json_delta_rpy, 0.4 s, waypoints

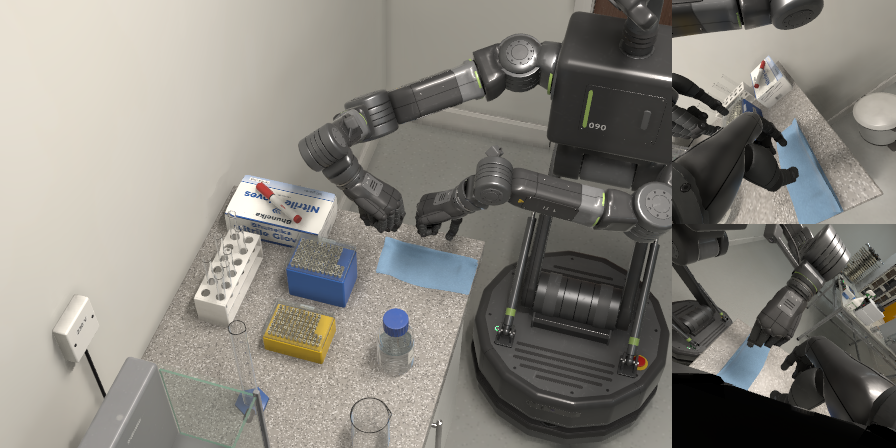R 449 -403 167, 0 0 -100, 1 100 0, 22, tips 15 21 124, 15 72 126, 7 43 74, -10 40 66, -21 39 59. L 381 -307 95, 2 0 -100, 1 100 0, 22, tips 15 -21 125, 15 -72 126, 7 -43 75, -10 -40 66, -21 -39 60. Camera 1657 -26 1650, -61 -24 -76, -32 95 -4

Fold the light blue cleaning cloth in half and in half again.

{"right": {"position": {"x": -0.5, "y": -0.1, "z": -33.8}, "rotation": {"roll": 0.2, "pitch": -0.5, "yaw": 0.0}, "thumb": {"thumb_x": 0.2, "thumb_y": 0.2, "thumb_z": 0.0}, "index": {"index_x": 0.0, "index_y": 0.1, "index_z": 0.0}, "middle": {"middle_x": 0.0, "middle_y": -0.2, "middle_z": 0.0}, "ring": {"ring_x": -0.1, "ring_y": -0.1, "ring_z": 0.0}, "little": {"little_x": 0.3, "little_y": 0.0, "little_z": 0.0}}, "left": {"position": {"x": -0.9, "y": -0.2, "z": -34.8}, "rotation": {"roll": 0.0, "pitch": -0.2, "yaw": 0.0}, "grip": 0.22, "thumb": {"thumb_x": 0.2, "thumb_y": 0.0, "thumb_z": 0.0}, "index": {"index_x": -0.1, "index_y": -0.1, "index_z": 0.0}, "middle": {"middle_x": -0.3, "middle_y": 0.0, "middle_z": -0.6}, "ring": {"ring_x": 0.0, "ring_y": 0.0, "ring_z": 0.1}, "little": {"little_x": 0.2, "little_y": 0.0, "little_z": 0.1}}}
